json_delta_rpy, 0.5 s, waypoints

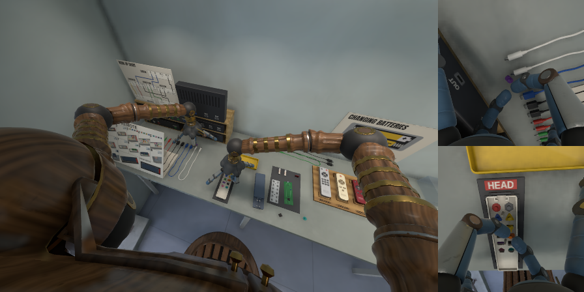R 512 100 45, 2 2 -100, -74 -67 -3, 11, tips 0 -15 163, 145 0 158, 0 15 163, -146 0 158. L 674 416 40, -1 0 -100, -91 -42 1, 7, tips 0 13 163, 146 0 157, 0 -13 163, -144 0 159. Base. Head 20 52. Camera 109 29 840, 58 21 -79, 34 -94 0

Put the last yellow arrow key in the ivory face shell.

{"right": {"position": {"x": 2.2, "y": -2.2, "z": -21.3}, "thumb": {"thumb_x": 0.0, "thumb_y": 0.8, "thumb_z": -0.1}, "index": {"index_x": 1.0, "index_y": 0.0, "index_z": -1.0}, "middle": {"middle_x": 0.0, "middle_y": -0.7, "middle_z": -0.1}, "ring": {"ring_x": 0.1, "ring_y": 0.0, "ring_z": 0.1}}, "left": {"position": {"x": 0.0, "y": 0.0, "z": -0.1}, "thumb": {"thumb_x": 0.0, "thumb_y": -0.5, "thumb_z": 0.2}, "index": {"index_x": -0.7, "index_y": 0.0, "index_z": -0.2}, "middle": {"middle_x": 0.0, "middle_y": 0.4, "middle_z": -0.1}, "ring": {"ring_x": -2.3, "ring_y": 0.0, "ring_z": -1.6}}, "head": {"pan": -0.1, "tilt": 0.0}}
